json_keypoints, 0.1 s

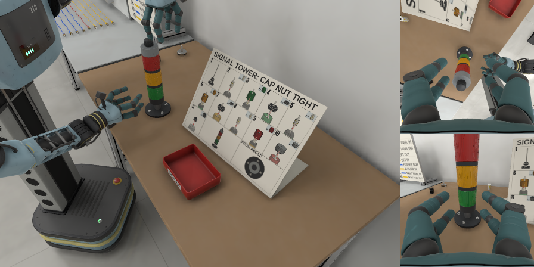R 385 12 125, 47 88 0, 88 -47 0, 53, tips 19 -37 132, 19 32 132, -19 32 133, -19 -32 132. L 507 58 346, 0 0 -100, -41 -91 0, 64, tips 19 39 131, 19 -41 132, -19 -41 132, -19 41 131. Base. Camera 724 -711 691, -10 71 -70, 99 14 0
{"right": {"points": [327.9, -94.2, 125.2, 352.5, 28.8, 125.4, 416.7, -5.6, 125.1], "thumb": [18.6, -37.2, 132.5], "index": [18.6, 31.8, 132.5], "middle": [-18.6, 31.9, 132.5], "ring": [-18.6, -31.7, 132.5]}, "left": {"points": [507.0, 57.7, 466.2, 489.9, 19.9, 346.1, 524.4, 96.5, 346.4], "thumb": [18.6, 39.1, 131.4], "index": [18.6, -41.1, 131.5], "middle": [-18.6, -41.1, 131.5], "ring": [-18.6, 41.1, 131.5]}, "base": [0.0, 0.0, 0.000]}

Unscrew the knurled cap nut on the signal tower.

{"right": {"points": [327.7, -93.9, 125.3, 336.2, 37.8, 125.5, 432.8, -14.1, 125.1], "thumb": [18.6, -53.2, 131.4], "index": [18.6, 53.2, 130.8], "middle": [-18.6, 53.5, 130.9], "ring": [-18.6, -53.4, 130.8]}, "left": {"points": [491.4, 69.8, 471.8, 470.8, 45.4, 351.6, 512.1, 95.1, 351.9], "thumb": [18.6, 27.1, 131.4], "index": [18.6, -30.1, 131.5], "middle": [-18.6, -30.1, 131.5], "ring": [-18.6, 30.1, 131.5]}, "base": [-0.1, 0.0, 0.000]}
